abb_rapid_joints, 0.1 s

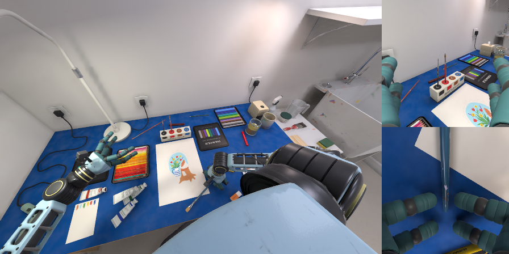R joints -22 58 -28 119 33 -67 33, 244 -286 -3, 0 1 -100, 99 17 0, 16, tips 19 -16 109, 19 16 109, -19 16 109, -19 -16 109. L joints 26 40 -46 94 142 -31 -8, 521 24 275, 38 -93 0, -93 -38 0, 112, tips 19 66 131, 19 -66 131, -19 -66 131, -19 66 131. Torso joints 763. Base. Head -34 49. Camera 117 -45 720, 54 -37 -75, -56 -83 0
T_ROB_R: MoveAbsJ [-22.4,57.6,-28.3,118.8,33.5,-67.5,32.8], vmax, fine, tool0;
T_ROB_R: g_MoveTo 16.2;
T_ROB_R: Set_thumb [18.6,-16.1,109.0];
T_ROB_R: Set_index [18.6,16.3,108.9];
T_ROB_R: Set_middle [-18.6,16.0,109.3];
T_ROB_R: Set_ring [-18.6,-15.8,109.2];
T_ROB_L: MoveAbsJ [25.5,39.7,-46.4,94.2,141.7,-31.0,-7.6], vmax, fine, tool0;
T_ROB_L: g_MoveTo 111.7;
T_ROB_L: Set_thumb [18.6,66.0,131.1];
T_ROB_L: Set_index [18.6,-66.1,131.0];
T_ROB_L: Set_middle [-18.6,-66.1,131.1];
T_ROB_L: Set_ring [-18.6,66.1,131.1];
Set_torso [762.6];
Set_base [0.0,0.0,0.0];
Set_head [-34.3,48.8];

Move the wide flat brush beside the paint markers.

T_ROB_R: MoveAbsJ [-22.3,57.4,-28.4,118.5,33.3,-67.4,32.7], vmax, fine, tool0;
T_ROB_R: g_MoveTo 15.8;
T_ROB_R: Set_thumb [18.6,-16.1,108.9];
T_ROB_R: Set_index [18.6,16.4,108.8];
T_ROB_R: Set_middle [-18.6,16.1,109.3];
T_ROB_R: Set_ring [-18.6,-15.9,109.1];
Set_base [0.1,0.0,0.0];
